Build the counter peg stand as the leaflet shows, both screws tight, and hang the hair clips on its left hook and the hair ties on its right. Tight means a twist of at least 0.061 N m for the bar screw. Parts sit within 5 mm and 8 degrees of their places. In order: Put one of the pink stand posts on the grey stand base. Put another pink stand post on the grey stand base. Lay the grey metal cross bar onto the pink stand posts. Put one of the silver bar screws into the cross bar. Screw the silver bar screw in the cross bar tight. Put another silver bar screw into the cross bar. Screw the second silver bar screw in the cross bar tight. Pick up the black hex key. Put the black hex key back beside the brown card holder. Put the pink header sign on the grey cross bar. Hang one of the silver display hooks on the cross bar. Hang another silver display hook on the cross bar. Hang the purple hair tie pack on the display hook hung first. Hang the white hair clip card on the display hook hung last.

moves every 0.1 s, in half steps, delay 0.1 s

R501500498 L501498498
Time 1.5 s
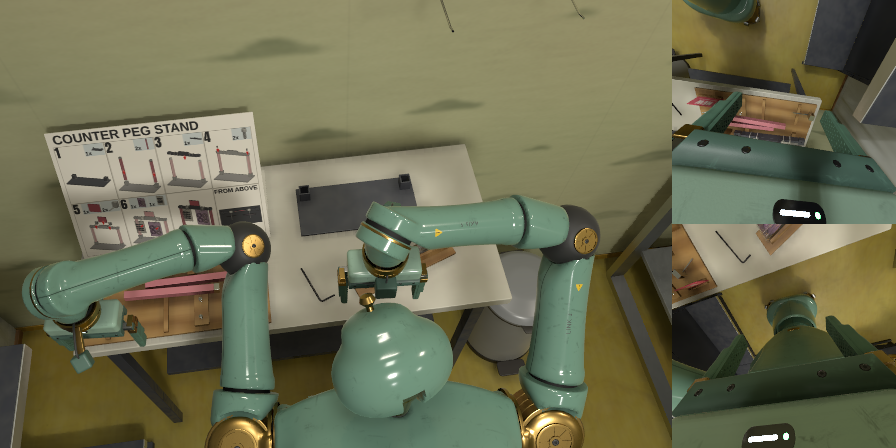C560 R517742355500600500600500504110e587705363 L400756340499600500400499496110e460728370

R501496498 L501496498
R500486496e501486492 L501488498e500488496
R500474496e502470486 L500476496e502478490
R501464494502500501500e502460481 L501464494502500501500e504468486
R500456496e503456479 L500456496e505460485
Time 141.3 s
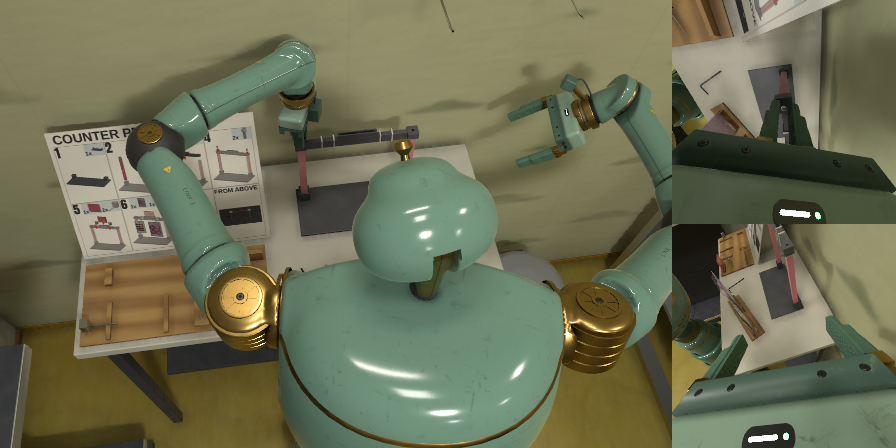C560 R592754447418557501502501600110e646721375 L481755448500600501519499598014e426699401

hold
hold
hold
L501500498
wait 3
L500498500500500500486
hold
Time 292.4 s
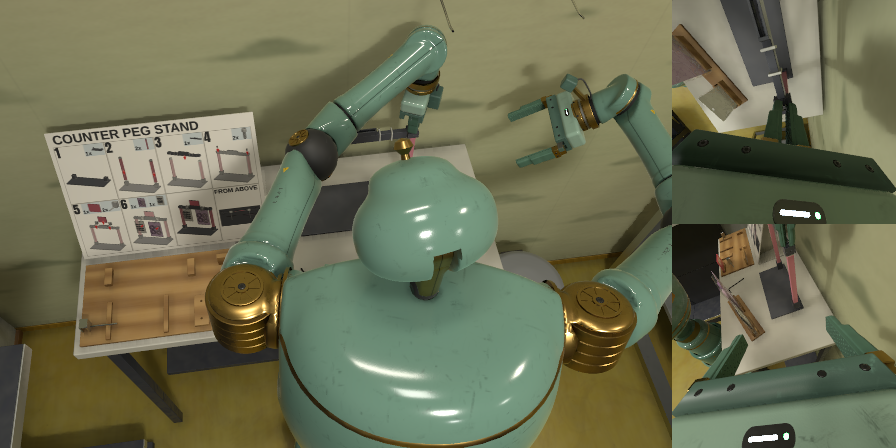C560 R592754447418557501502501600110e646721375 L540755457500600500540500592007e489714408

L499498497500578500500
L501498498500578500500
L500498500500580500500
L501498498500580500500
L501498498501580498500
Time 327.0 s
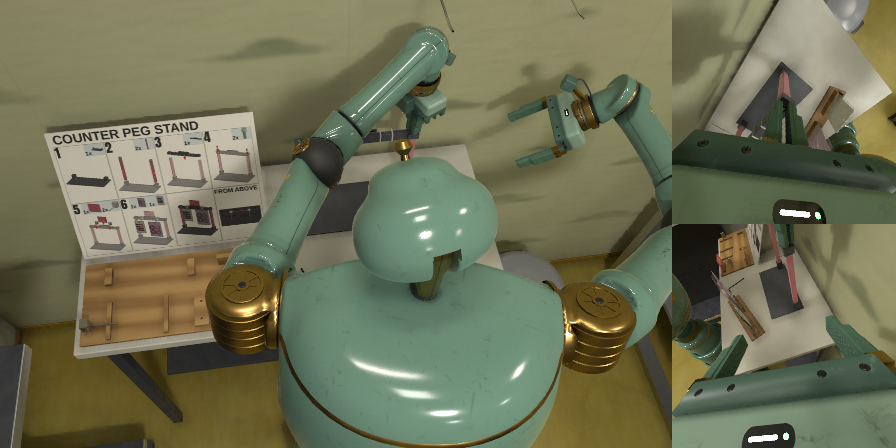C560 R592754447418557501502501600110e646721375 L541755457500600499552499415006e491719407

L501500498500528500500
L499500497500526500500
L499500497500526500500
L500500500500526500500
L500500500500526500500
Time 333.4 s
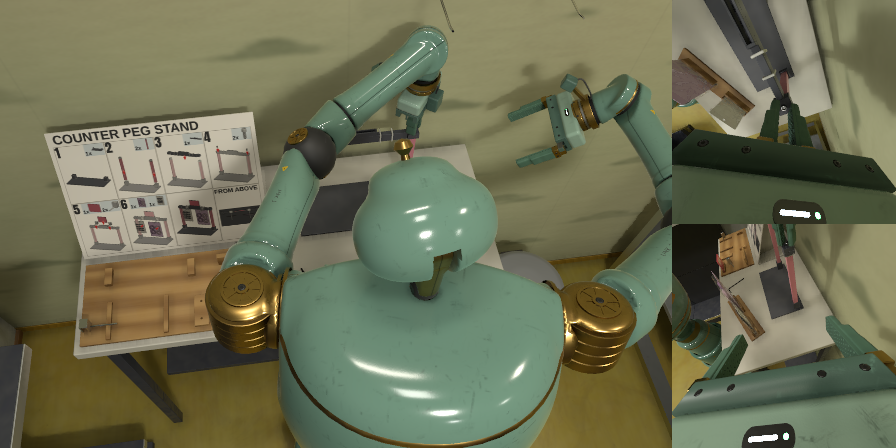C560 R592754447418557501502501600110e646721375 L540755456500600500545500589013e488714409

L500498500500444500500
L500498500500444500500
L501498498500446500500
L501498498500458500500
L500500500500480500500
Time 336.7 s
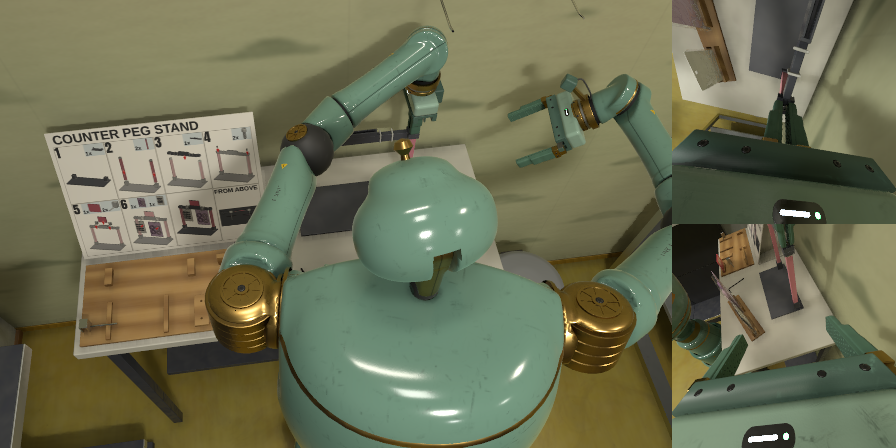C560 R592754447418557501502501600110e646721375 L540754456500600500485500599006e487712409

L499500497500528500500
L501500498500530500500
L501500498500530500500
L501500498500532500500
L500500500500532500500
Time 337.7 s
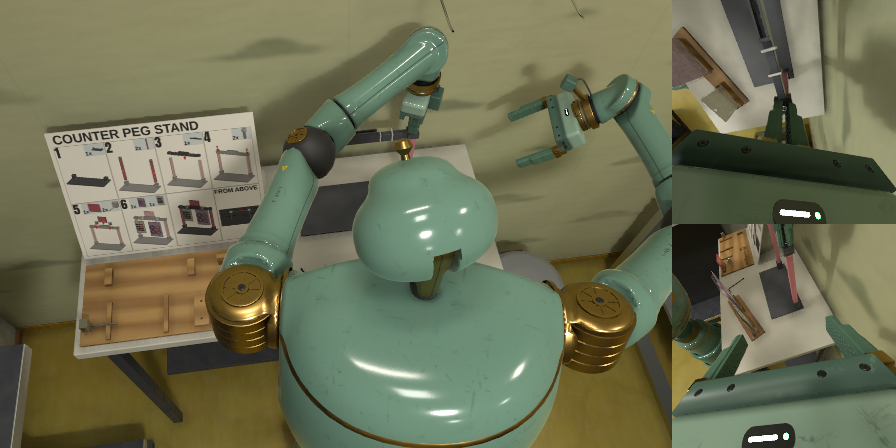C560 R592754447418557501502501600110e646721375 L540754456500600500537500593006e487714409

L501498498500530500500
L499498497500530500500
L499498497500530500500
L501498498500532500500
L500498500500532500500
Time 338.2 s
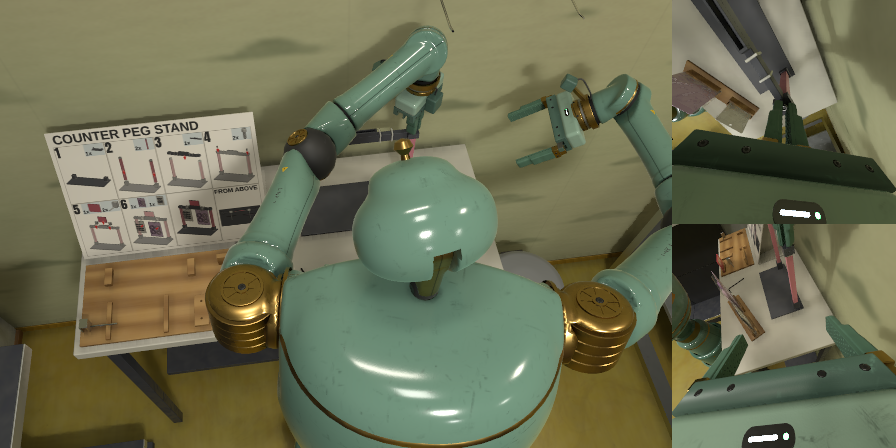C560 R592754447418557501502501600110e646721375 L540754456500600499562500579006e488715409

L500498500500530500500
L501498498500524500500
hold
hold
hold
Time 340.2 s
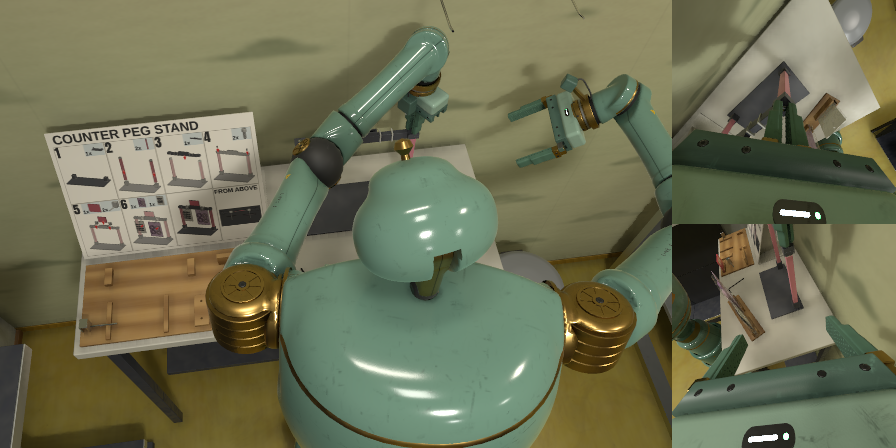C560 R592754447418557501502501600110e646721375 L540754457500600499563499422006e491719407

L500498500500554500500
L501498498500526500500
hold
hold
L501498498500500500514
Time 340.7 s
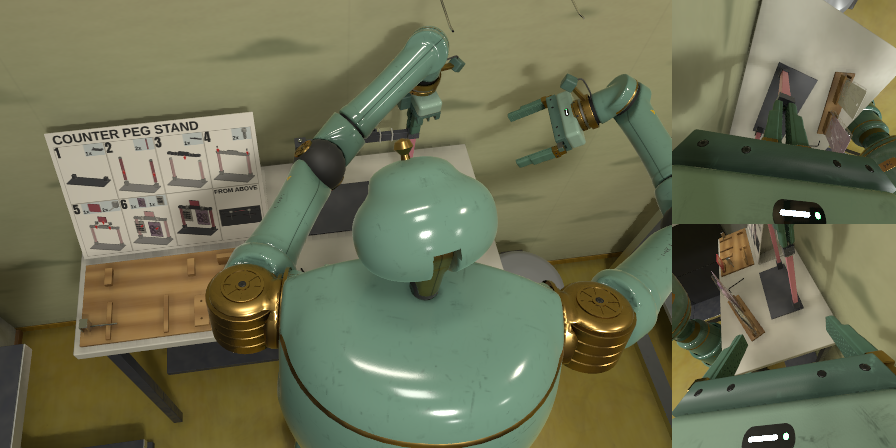C560 R592754447418557501502501600110e646721375 L541754457499600499530499405007e492719407

L501498498500500500507
hold
L498500499
hold
hold
hold
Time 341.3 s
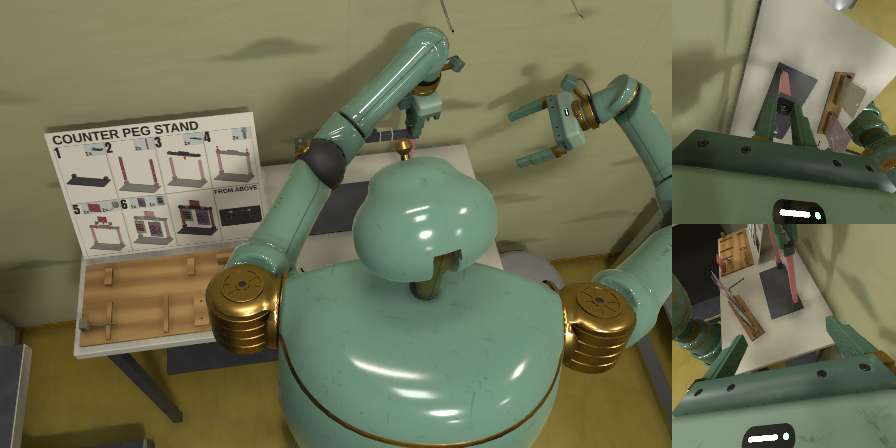C560 R592754447418557501502501600110e646721375 L541754457499600499530499405021e492719407

hold
hold
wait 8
L501498498500486500500
L501498498500462500500
L500498500500444500500
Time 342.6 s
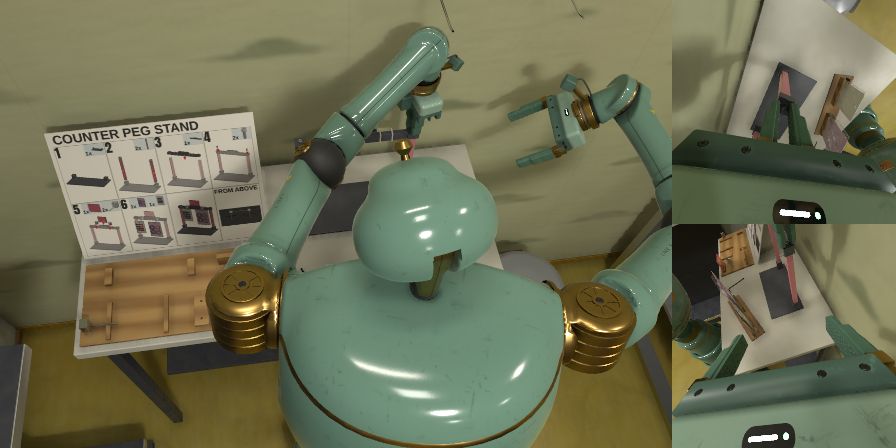C560 R592754447418557501502501600110e646721375 L541754457499600499537499407014e492719407

L498500499500438500500
L499500497502438501500
L501498498502440501500
L500498500500440500500
L500498500500438500500
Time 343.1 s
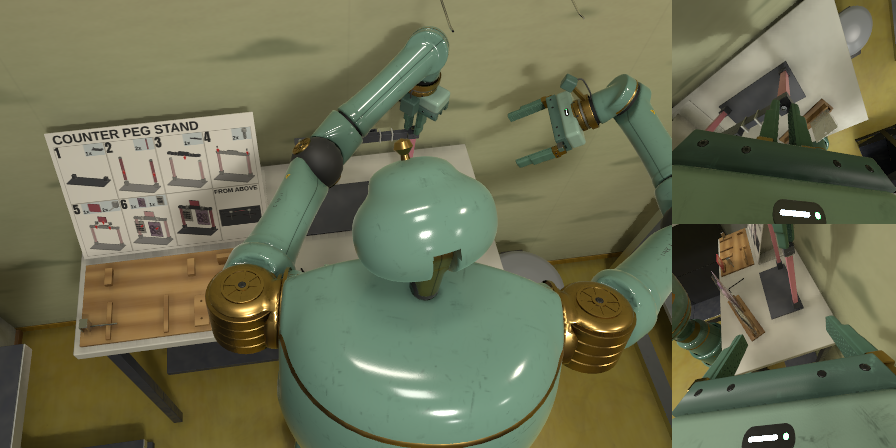C560 R592754447418557501502501600110e646721375 L540754457499600499582500442014e491718407

L498498499500438500500
L498498499500440500500
L501500498500440500500
L501500498500438500500
L500498500500438500500
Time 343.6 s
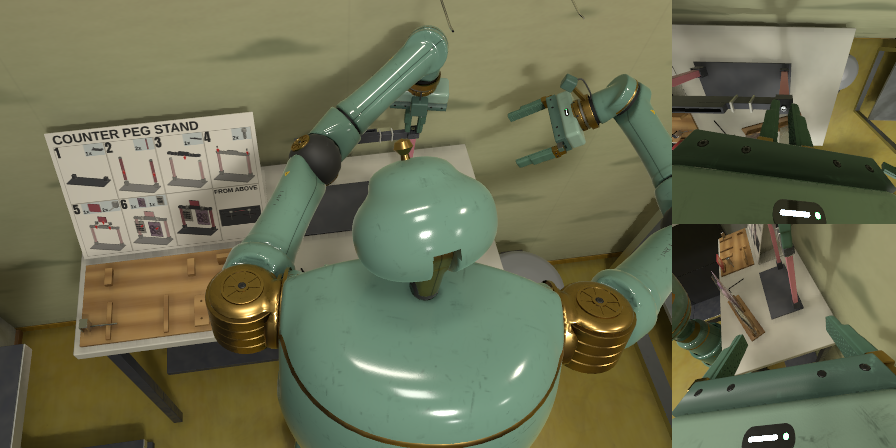C560 R592754447418557501502501600110e646721375 L540755457500600499600500497014e490717408

L500498500500440500500
L501498498499440502500
L499498497499438502500
L501500498500438500500
L498500499502440501500
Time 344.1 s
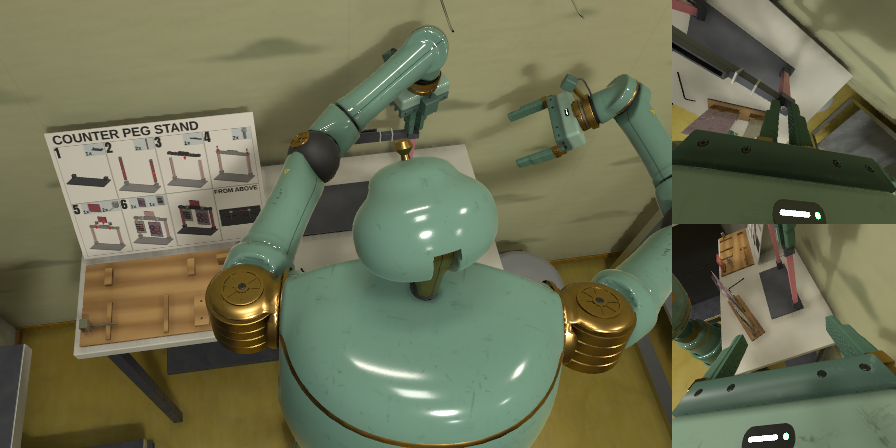C560 R592754447418557501502501600110e646721375 L540754456500600499585501552014e490715408

L498498499502440501500
L501498498500440500500
L501498498500438500500
L501498498500438500500
L498500499500440500500
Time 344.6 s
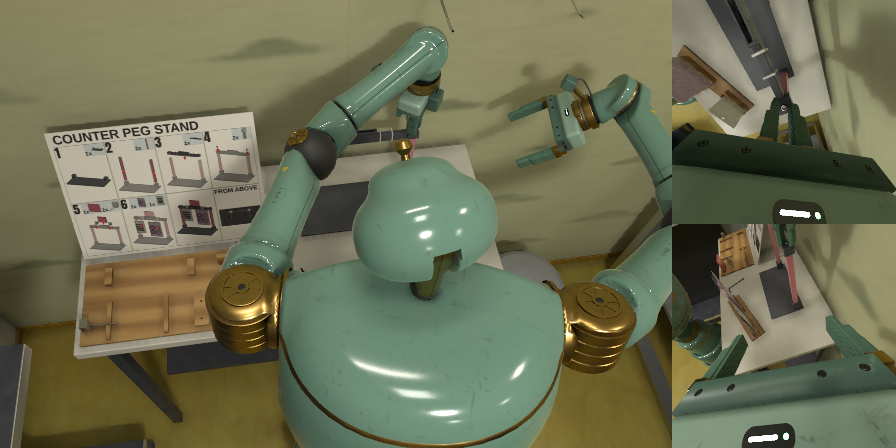C560 R592754447418557501502501600110e646721375 L540754456500600500543500590014e488714409

L501500498500440500500
L501498498500440500500
L500498500500438500500
L498498499500438500500
L498498499500452500500
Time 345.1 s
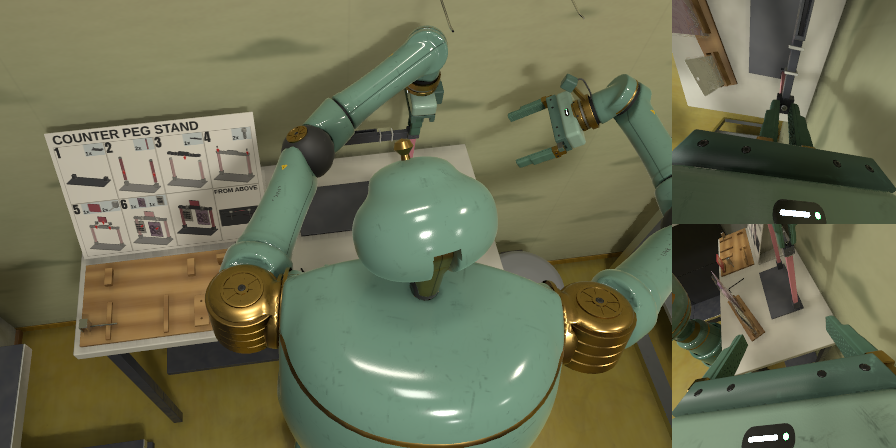C560 R592754447418557501502501600110e646721375 L540755456500600500486500599014e487713409

L499498497500478500500
hold
hold
L500500500
hold
hold
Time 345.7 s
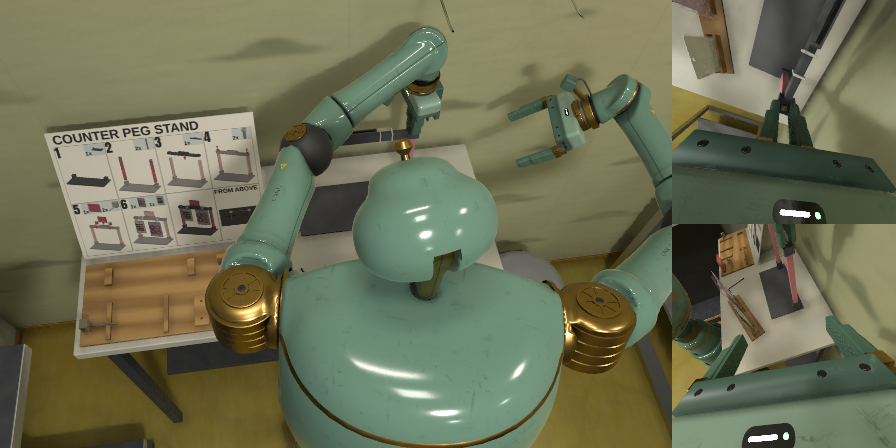C560 R592754447418557501502501600110e646721375 L540754456500600500471500596014e487712409

hold
L498498499500500500486
hold
hold
L501500498
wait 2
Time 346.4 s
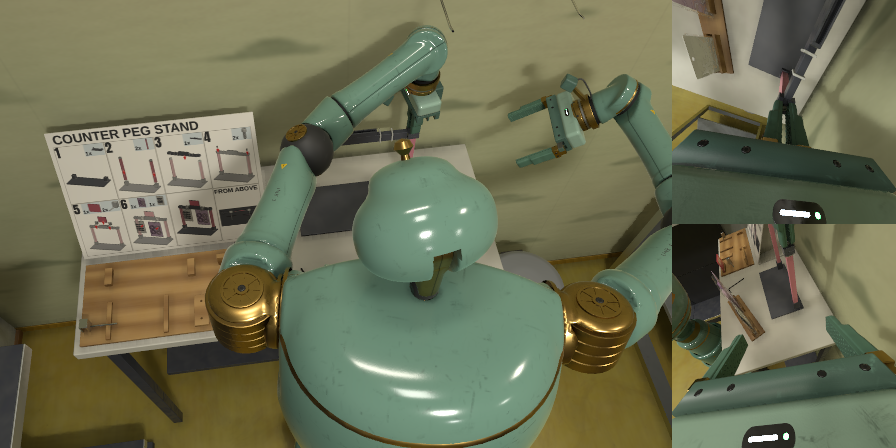C560 R592754447418557501502501600110e646721375 L540754456500600500471500596007e487712409

hold
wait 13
L498498499500518500500
L498498499500548500500
L499498497500568500500
L499498497500574500500
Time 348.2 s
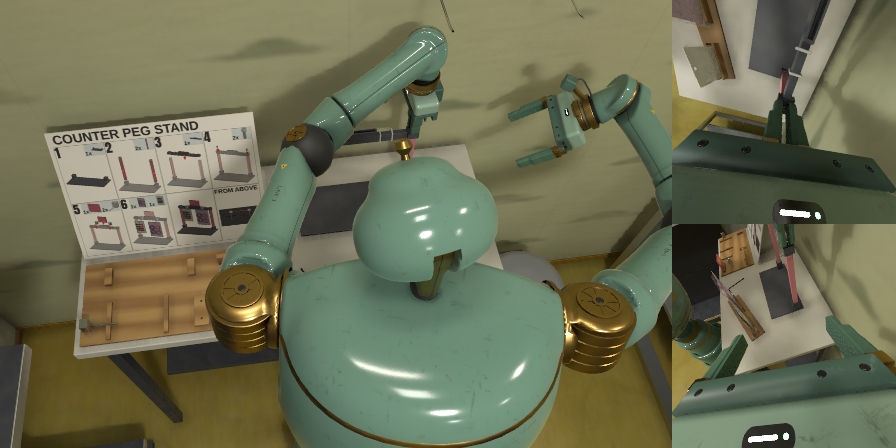C560 R592754447418557501502501600110e646721375 L540754456500600500487500599007e487713409

L498500499500576500500
L498500499500576500500
L498500499500574500500
L498500499500574500500
L498498499500576500500
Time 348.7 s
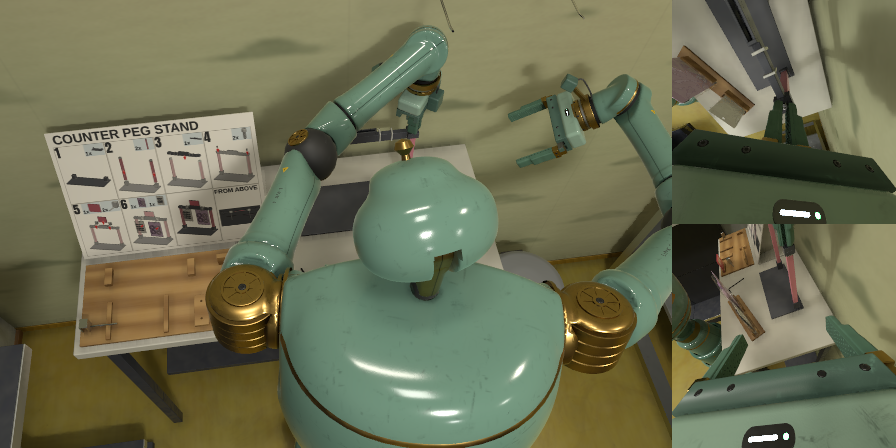C560 R592754447418557501502501600110e646721375 L540754456500600499555500584006e488715409

L498498499500576500500
L498498499500576500500
L499498497500576500500
L499498497500558500500
L500498500500528500500
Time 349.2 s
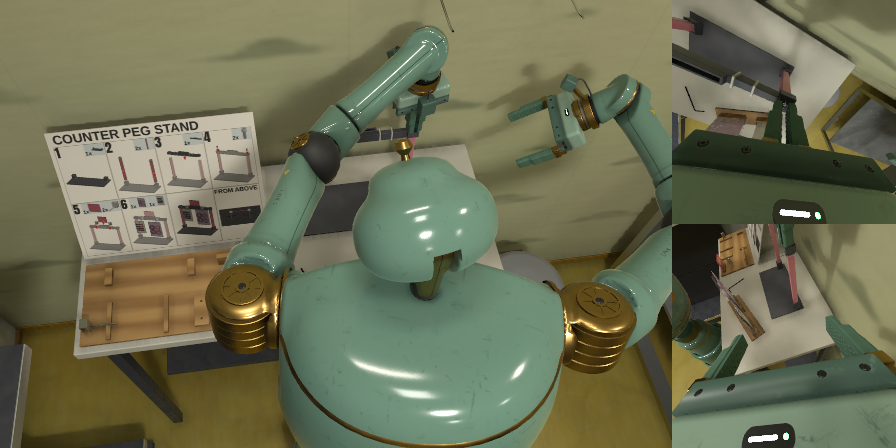C560 R592754447418557501502501600110e646721375 L540754456500600499596500527007e490716408

hold
hold
L500498500502498501514
L500498500502498501507
hold
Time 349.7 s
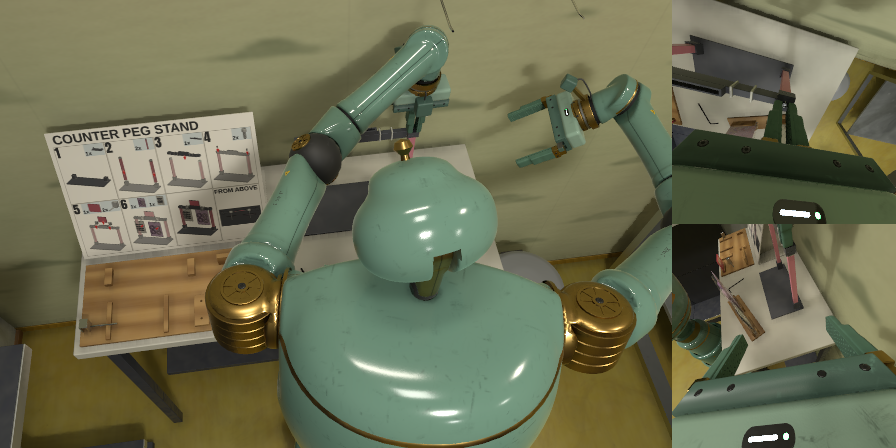C560 R592754447418557501502501600110e646721375 L540754456499600499599501515020e490716408

hold
hold
hold
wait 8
L499486496
L497476491
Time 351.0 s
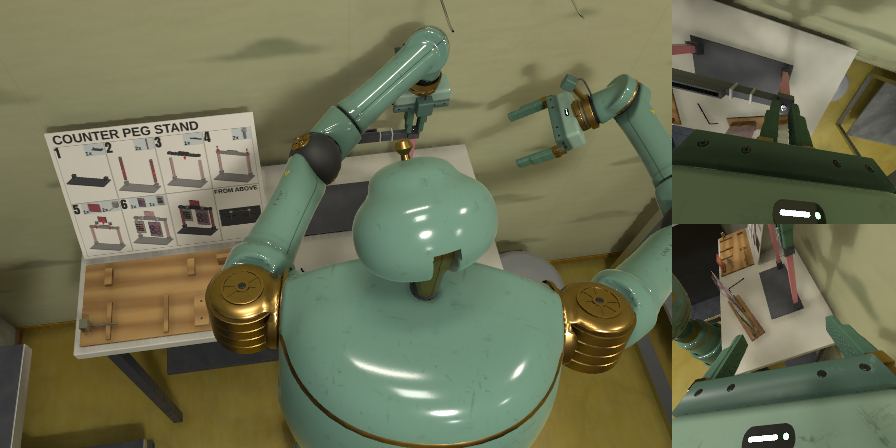C560 R592754447418557501502501600110e646721375 L540754456499600499599501516013e490716408

L482478478
L465488464e428506517
L445496453
L431498447
L427498446
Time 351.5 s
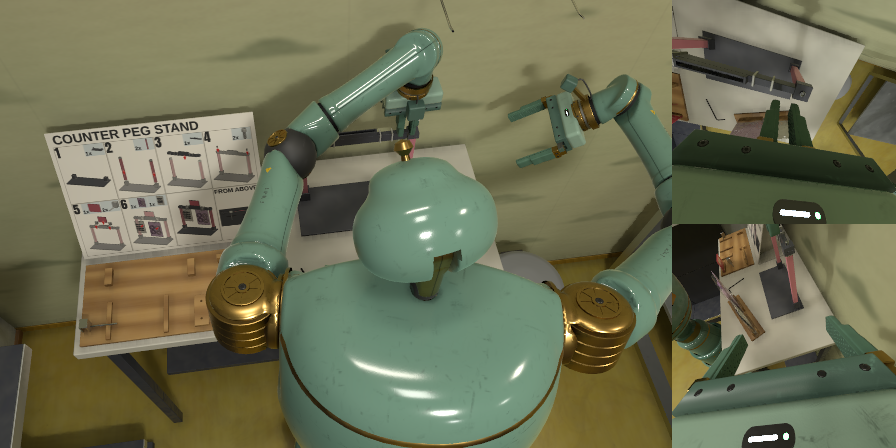C560 R592754447418557501502501600110e646721375 L533750450499600500599501516013e476717411

L430500444496500499500e403492497
L430502444496496499500
L430504442497490501500
L430512442497486501500
L429518446498486499500
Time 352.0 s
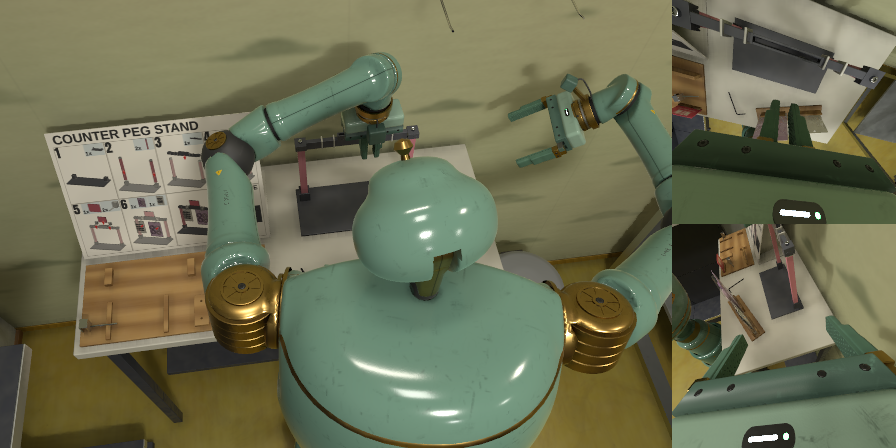C560 R592754447418557501502501600110e646721375 L514750435500600500598500519013e450716410

L430524449498486499500
L430526449497484501500
L433530447497484501500
L437536447498484499500
L446542445498484499500
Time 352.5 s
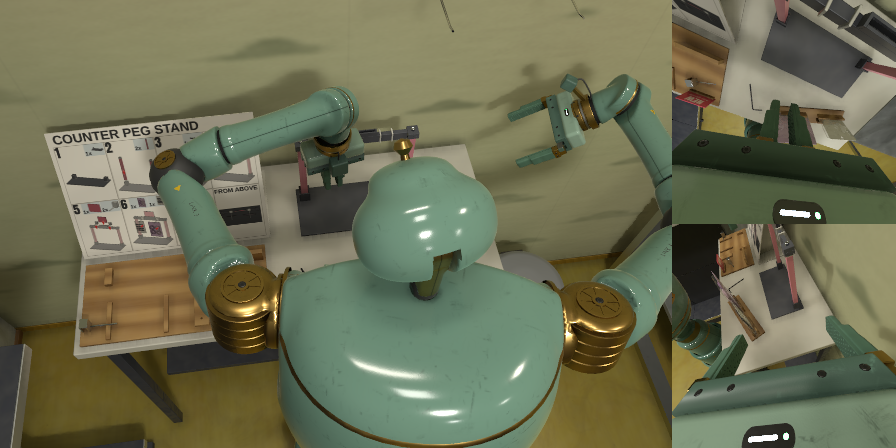C560 R592754447418557501502501600110e646721375 L496757421500600500595499532013e428719401

L453546441500484500500
L469552438500486500500
L484556436497488501500
L495558436497492501500
L501560437
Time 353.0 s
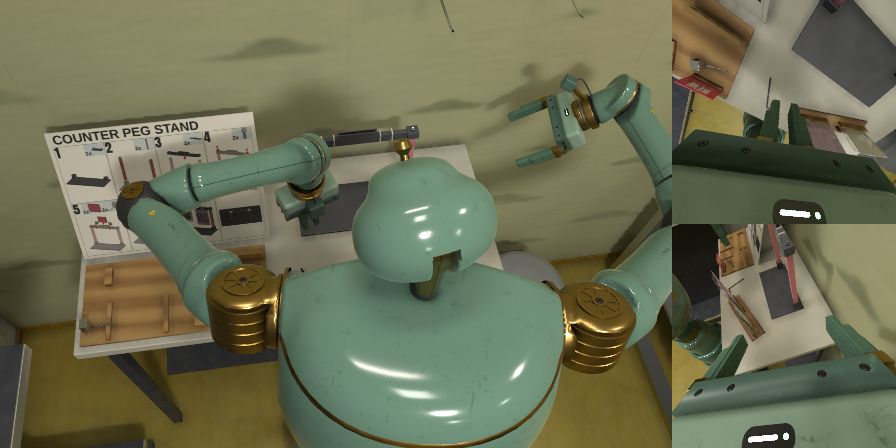C560 R592754447418557501502501600110e646721375 L485770406501600500589499545013e416727390

L502564442e495552469
L502568446
L502574453
L504576461
L505572472
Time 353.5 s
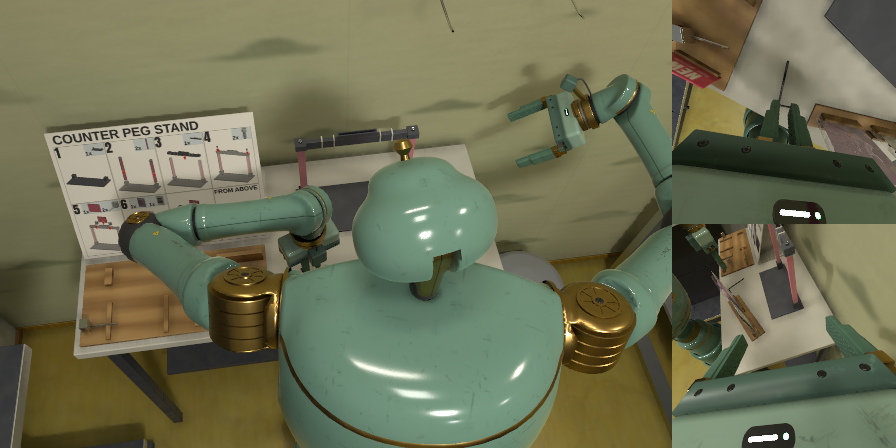C560 R592754447418557501502501600110e646721375 L486789391500600500589500546013e414740381

L508564482
L507548490
L506534495
L503516497
L501504498
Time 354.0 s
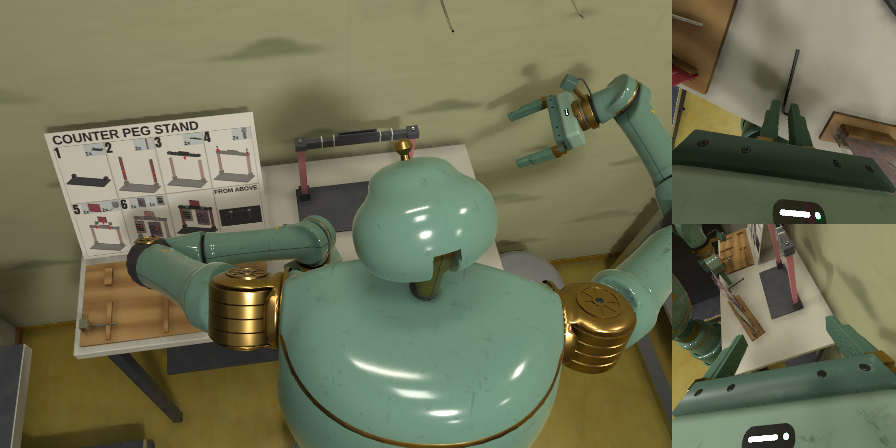C560 R592754447418557501502501600110e646721375 L487804386501600500589500546013e416749375

hold
hold
L500502500503500499500
L499504502506500495500
L500508500504498495500
L500508500
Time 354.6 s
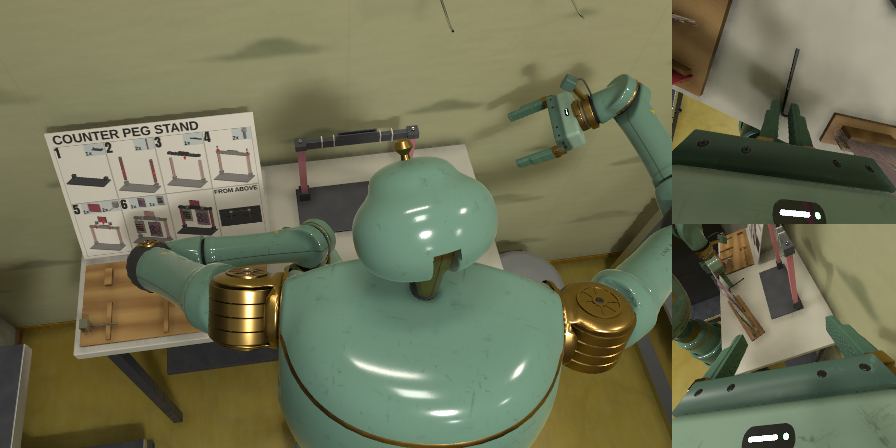C560 R592754447418557501502501600110e646721375 L487805386502600502589497546013e416750374

L502508501501500498500
L502508501
L501506498
L499504497
L501504498
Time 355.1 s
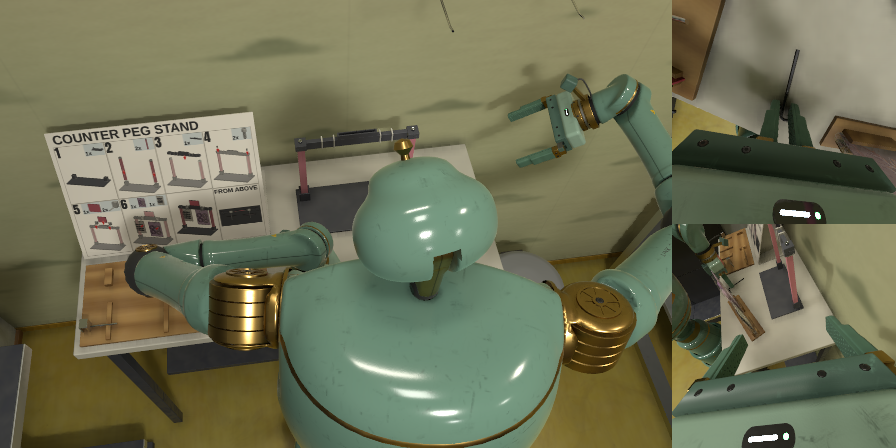C560 R592754447418557501502501600110e646721375 L488808386504600502588496547013e415751372

hold
L500502500
hold
L500502500
L500502500
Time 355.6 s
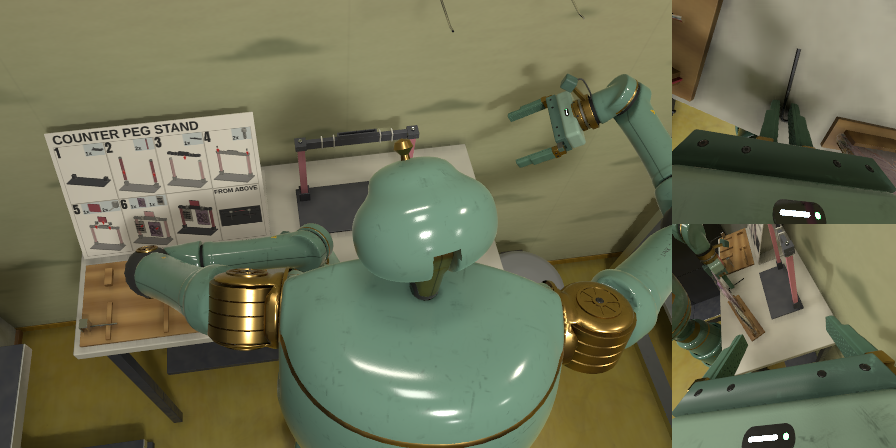C560 R592754447418557501502501600110e646721375 L488809386504600502588496547013e415751372

hold
L498502499
hold
L500500500
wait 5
L498500499500500500486
hold
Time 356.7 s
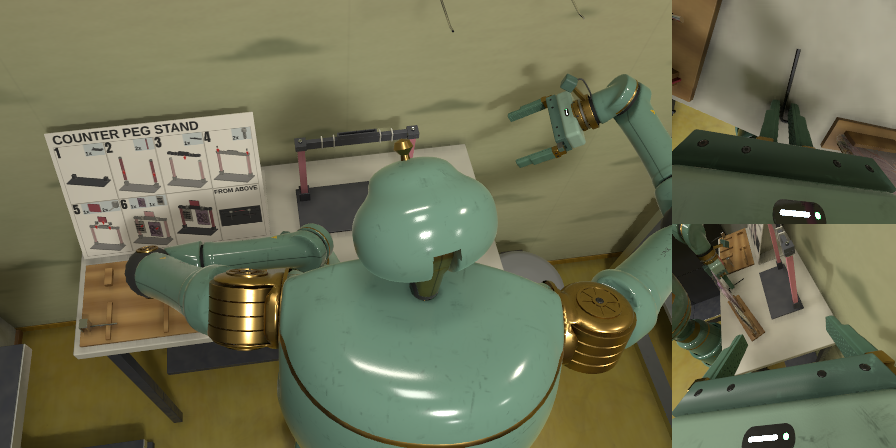C560 R592754447418557501502501600110e646721375 L488809386504600502588496547013e415751372

hold
hold
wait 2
L500488500
L500474500
L499460504501502503500
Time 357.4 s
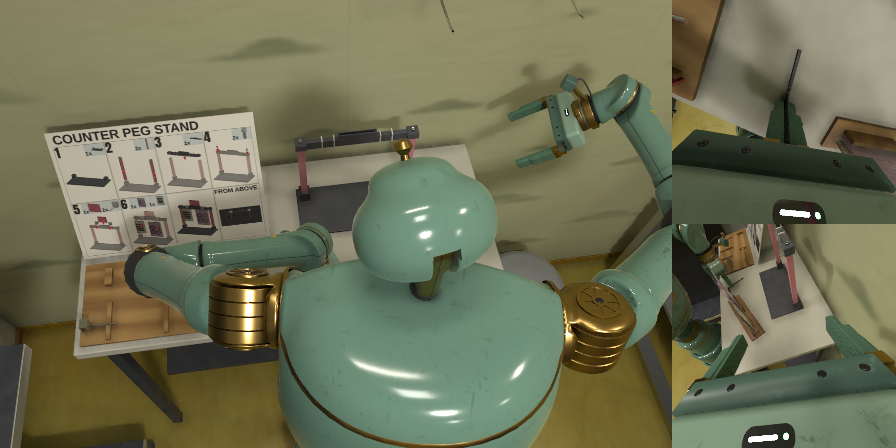C560 R592754447418557501502501600110e646721375 L487807386504600502588496547004e415751372

L498454508503504505500
L495454515505508510500
L492458525507514517500
L489462534508516521500
L487466542508516521500
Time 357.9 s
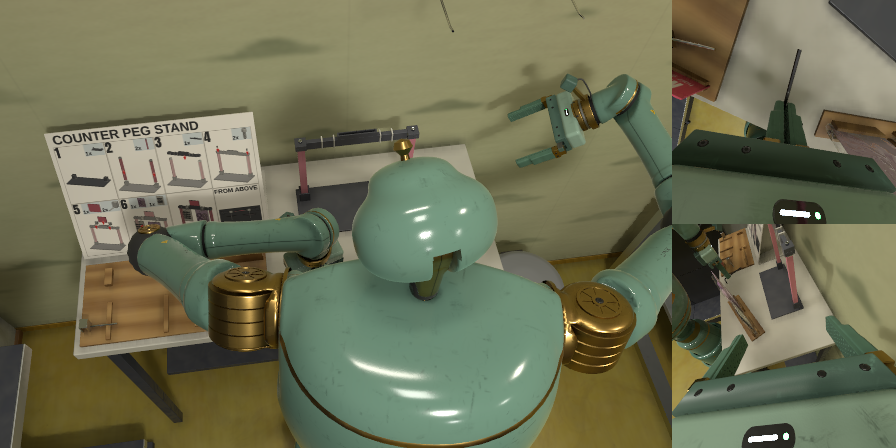C560 R592754447418557501502501600110e646721375 L486796391495600507592502539004e417745379

L487470548508518521500
L485472554508518521500
L484472556508516521500
L484472556509516519500
L487474555509516519500
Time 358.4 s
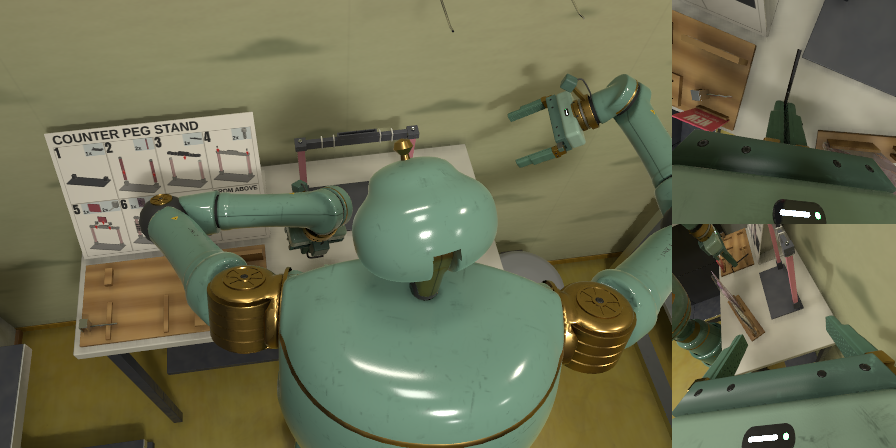C560 R592754447418557501502501600110e646721375 L483788405477596517595518525004e423737390

L488474553509516519500
L489474547509518519500
L491472541510518520500e520462529
L496470534510516520500e523450533
L495468530508516521500e524444531
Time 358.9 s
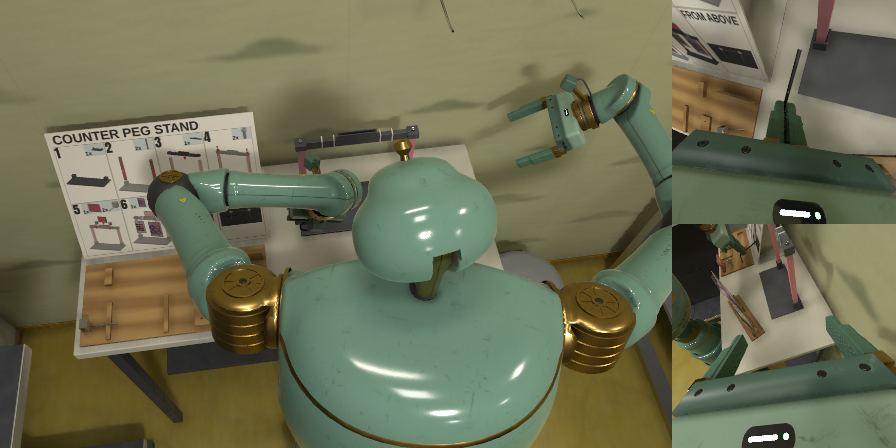C560 R592754447418557501502501600110e646721375 L480781418464588529593534512004e427729398

L496466526508516521500e525444527
L497468522509516519500e526446525
L499466523509516519500e526444523
L497466522509516519500e526444519
L499466523509516519500e527446515
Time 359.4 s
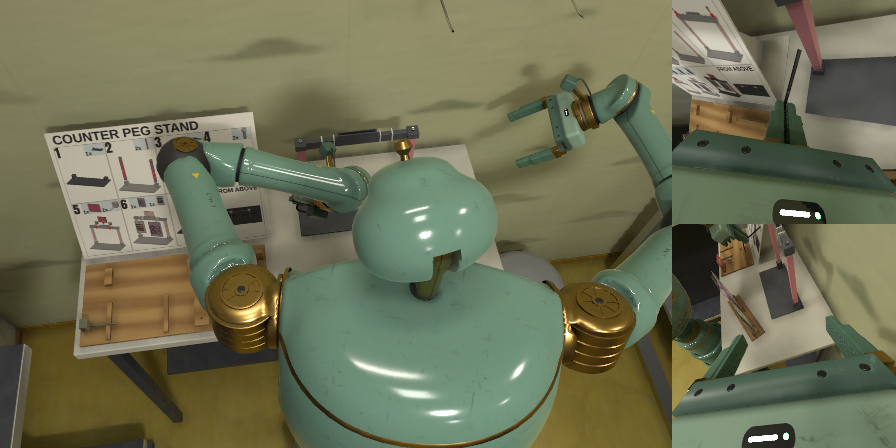C560 R592754447418557501502501600110e646721375 L479772425453578542586551501004e434714405

L500466521508518521500e529448513
L500466521508518521500e530448512
L500466519509516519500e529450509
L500468519509516519500
L501468517509516519500
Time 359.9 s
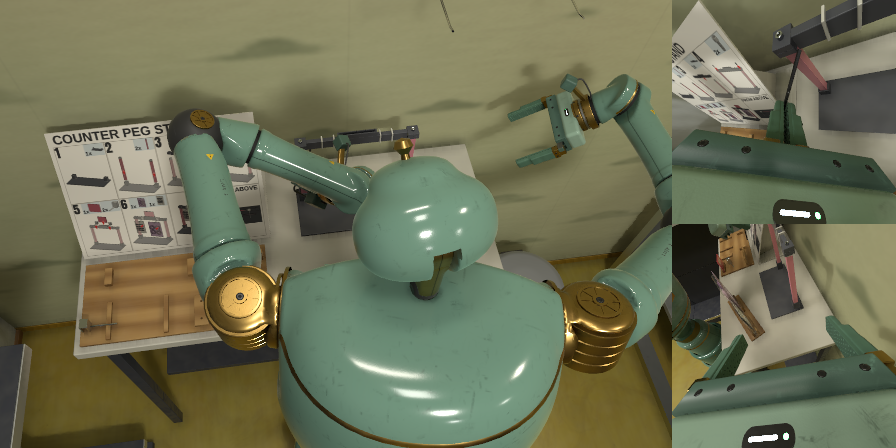C560 R592754447418557501502501600110e646721375 L479763431448564556574567493004e442700408

L501468517509516519500
L503468516509516519500e524468503
L503470516508516521500e527462502
L503472516508516521500
L503474516509516519500
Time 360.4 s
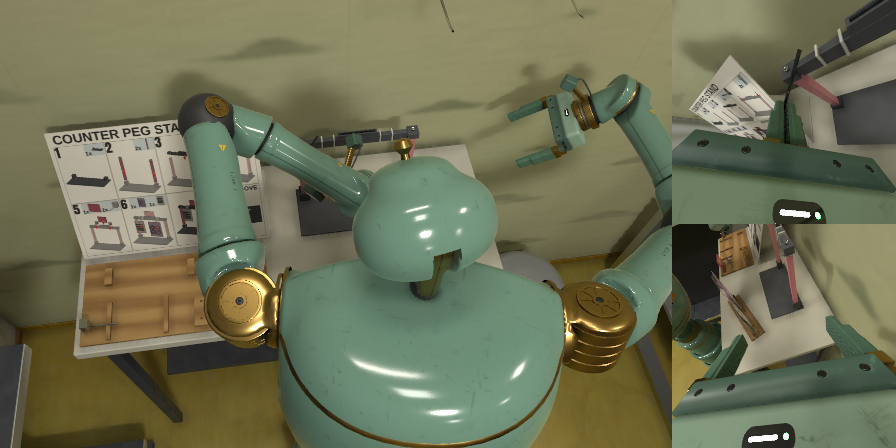C560 R592754447418557501502501600110e646721375 L480755436446549569558580489004e448692409

L502478515509518519500
L505474516509518519500
L508474513509516519500e523476499
Re502506501 L511474512509516519500e530468499
L512474510509518519500
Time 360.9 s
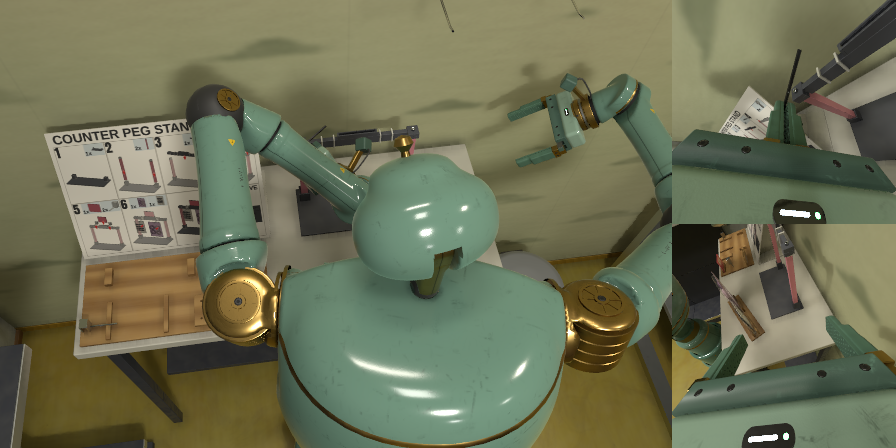C560 R592753447418557501502501600110e645720375 L482748440450533580541591488004e452687409

L509478511508518521500
L510474514510516520500
L512480510509516519500
L512482510509516519500e496508501
Re502500501 L508486515509516519500
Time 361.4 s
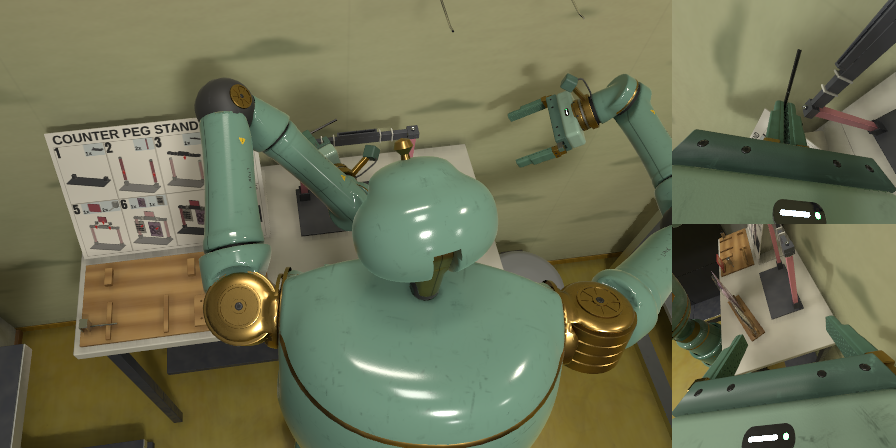C560 R592754447418557501502501600110e646721375 L485742443459518590521597490004e456683409

L505490518509516519500
L505494518509516519500
L501510517507514517500
L500514519505510512500e474536502
L501516517502508507500
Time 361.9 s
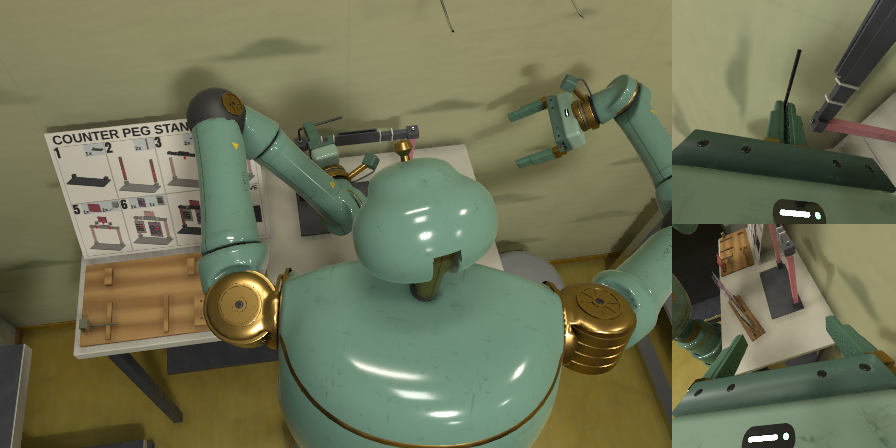C560 R592754447418557501502501600110e646721375 L486742448470505595503600495004e452689409

hold
L501502498501502503500
L501500498
L500500500
hold
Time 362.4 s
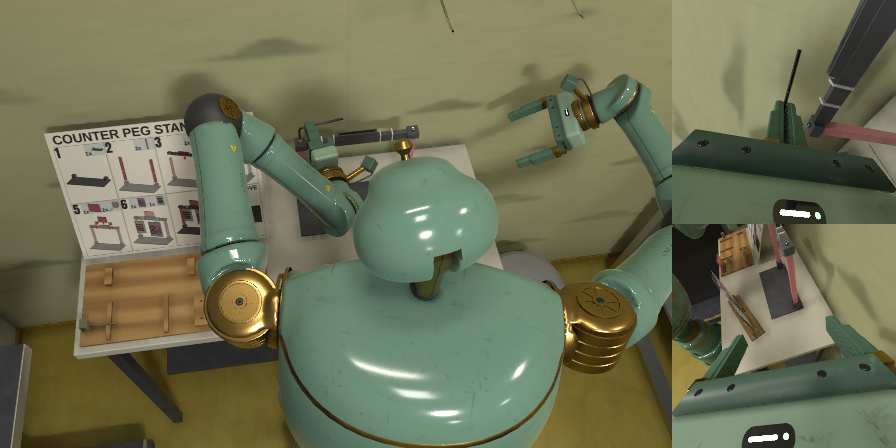C560 R592754447418557501502501600110e646721375 L486744450472503596500600496004e450693410

L500502500499502497500
L500504500499504497500
L501504498
L501504498
L501504498
